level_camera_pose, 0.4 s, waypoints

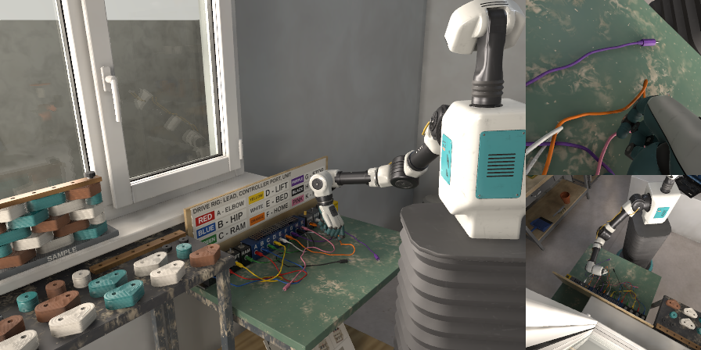R 224 746 1522, -28 93 24, 66 36 -66, 25, tips 16 19 107, 16 75 108, 6 44 74, -10 40 66, -22 39 59. Base. Camera 783, -1 30 95, 100 4 0
R556686631472593524566536434025t500500500i500500500m500500500r500500500l500500500 B500500500

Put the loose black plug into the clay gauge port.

R557688610500599516536515408025i500501500m500500499l500501500
